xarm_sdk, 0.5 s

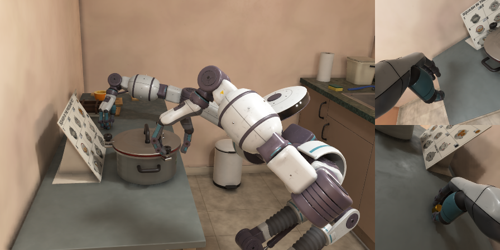R 674 -843 24, 0 0 -100, 77 64 0, 21, tips 21 35 154, 34 75 155, 9 77 155. L 698 120 280, 1 0 -100, -97 26 0, 47, tips 22 -24 153, 34 -91 155, 9 -91 154. Base. Camera 1144 1121 762, -42 -84 -34, -90 43 4
right.set_servo_cartesian([674.3, -842.5, 23.8, -179.9, -0.2, 129.8])
right.set_gripper_position(149)
right.move_thumb(21.4, 35.1, 154.1)
right.move_index(34.0, 75.1, 155.5)
right.move_middle(9.3, 77.4, 155.1)
left.set_servo_cartesian([698.3, 119.5, 280.0, -179.7, 0.1, -105.0])
left.set_gripper_position(332)
left.move_thumb(21.8, -24.5, 153.2)
left.move_index(33.6, -91.4, 154.6)
left.move_middle(9.2, -91.4, 154.1)
base.move(0.0, 0.0, 0.0)

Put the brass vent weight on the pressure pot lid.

right.set_servo_cartesian([674.1, -843.0, 29.7, -179.9, -0.2, 129.8])
right.set_gripper_position(22)
right.move_thumb(21.8, 47.5, 150.9)
right.move_index(32.7, 71.6, 154.0)
right.move_middle(8.6, 73.6, 152.3)
left.set_servo_cartesian([698.3, 119.3, 280.0, -179.7, 0.1, -105.0])
left.set_gripper_position(335)
left.move_thumb(21.4, -24.3, 153.2)
left.move_index(34.3, -91.7, 154.6)
left.move_middle(8.7, -92.1, 154.0)
base.move(0.1, 0.0, 0.0)
